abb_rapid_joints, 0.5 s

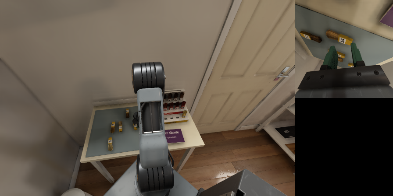R joints 41 32 133 89 16 -23, 365 -202 73, 36 4 -93, -90 28 -34, 36. Torso joints 592. Base. Head -48 44. Camera -5 105 784, 48 -53 -70, -74 -67 0
MoveAbsJ [41.4,31.6,133.5,89.3,15.7,-23.1], vmax, fine, tool0;
g_MoveTo 35.7;
Set_torso [592.1];
Set_base [0.0,0.0,0.0];
Set_head [-47.9,44.3];

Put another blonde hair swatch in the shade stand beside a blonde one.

MoveAbsJ [13.6,30.0,134.6,78.7,-1.8,-28.7], vmax, fine, tool0;
Set_base [0.1,0.0,0.0];
